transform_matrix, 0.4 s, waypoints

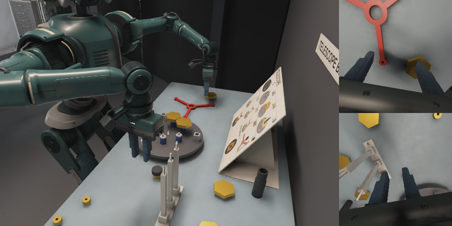R 397 -321 982, 1 -2 -100, -99 17 -1, 26. L 431 366 879, 0 -1 -100, -24 97 0, 78. Base. Camera 622 -753 1382, -28 82 -50, 94 33 1
right matrix: -0.167 -0.986 0.011 0.397 -0.986 0.167 -0.016 -0.321 0.014 -0.013 -1.000 0.982; gripper: 0.026
left matrix: -0.971 -0.238 -0.004 0.431 -0.238 0.971 -0.005 0.366 0.005 -0.004 -1.000 0.879; gripper: 0.078
base: 0.000 0.000 0.000

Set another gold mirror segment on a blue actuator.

right matrix: -0.167 -0.986 0.010 0.397 -0.986 0.167 -0.017 -0.321 0.015 -0.013 -1.000 0.981
left matrix: -0.956 -0.295 -0.002 0.447 -0.295 0.956 -0.005 0.440 0.003 -0.004 -1.000 0.857
